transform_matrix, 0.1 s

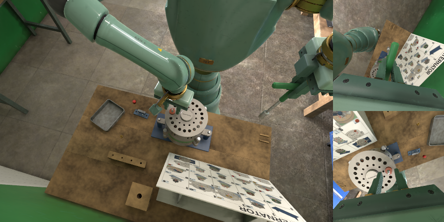R 402 -74 981, 0 0 -100, -16 -99 0, 33. L 359 219 1171, 0 -1 -100, 97 23 0, 14. Base. Camera 675 -20 1574, -40 -11 -91, -28 96 0
right matrix: 0.988 -0.157 -0.001 0.402 -0.157 -0.988 -0.004 -0.074 0.000 0.004 -1.000 0.981; gripper: 0.033
left matrix: -0.226 0.974 0.000 0.359 0.974 0.226 -0.006 0.219 -0.006 -0.001 -1.000 1.171; gripper: 0.014
base: 0.000 0.000 0.000

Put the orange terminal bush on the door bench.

right matrix: 0.988 -0.156 -0.001 0.402 -0.156 -0.988 -0.002 -0.075 0.000 0.002 -1.000 0.967
left matrix: -0.225 0.974 0.000 0.359 0.974 0.225 -0.006 0.218 -0.006 -0.001 -1.000 1.171; gripper: 0.000
